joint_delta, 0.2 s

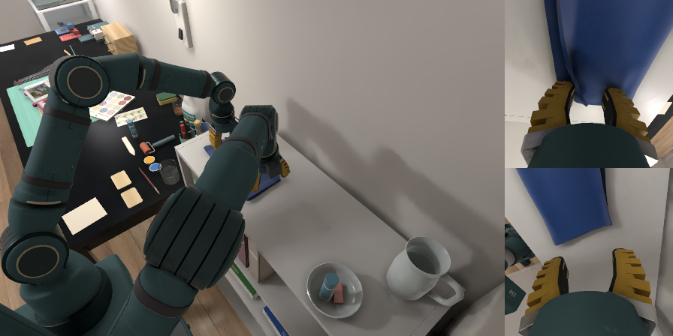R joints -22 41 10 84 -32 64 -35, 581 39 83, 14 -2 -99, 98 -17 14, 61. L joints 6 34 1 85 -24 60 -86, 606 282 19, 1 0 -100, -100 4 -1, 41. Torso joints 149. Camera 250 -358 689, 39 55 -74, 80 -60 -2

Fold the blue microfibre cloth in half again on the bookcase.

R523423488572533510545526 L535504498474504513456497
